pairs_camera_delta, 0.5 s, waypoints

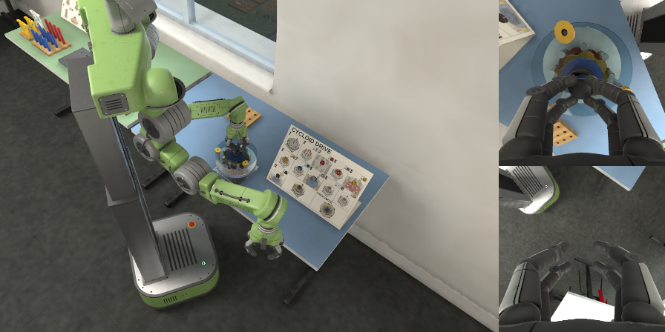R 45 269 1207, -4 63 78, 98 18 -10, 34, tips 18 -25 146, 18 25 147, -18 25 146, -18 -25 146. L -59 -88 1731, -4 62 79, -98 14 -16, 9, tips 19 11 146, 18 -14 146, -18 -13 146, -18 11 146. Base. Camera 1462, 4 -62 -78

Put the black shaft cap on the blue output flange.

R: position x=+0 y=+0 z=+0 grip=-1 thumb thumb_x=+0 thumb_y=+0 thumb_z=+0 index index_x=+0 index_y=+0 index_z=+0 middle middle_x=+0 middle_y=+0 middle_z=+0 ring ring_x=+0 ring_y=+0 ring_z=+0 | L: position x=-1 y=+5 z=+6 rotation rx=+0.1 ry=+0.0 rz=+0.0 grip=-5 thumb thumb_x=+0 thumb_y=-2 thumb_z=-1 index index_x=+0 index_y=+2 index_z=-1 middle middle_x=+0 middle_y=+3 middle_z=-1 ring ring_x=+0 ring_y=-4 ring_z=-2
